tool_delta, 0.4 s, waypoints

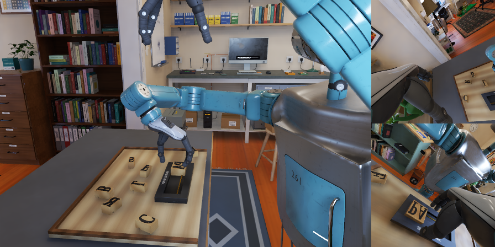R -39 349 760, 0 100 1, 96 0 -27, 58, tips 14 10 125, 21 83 126, 4 83 125. L -15 -3 536, 0 100 0, 96 0 28, 96, tips 15 12 123, 21 -106 124, 4 -106 125. Base. Camera 1280, 0 29 96, 100 1 0

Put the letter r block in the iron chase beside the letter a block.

R423461487500499579501t500499500i500500500m500500500 L500500500 B500500500
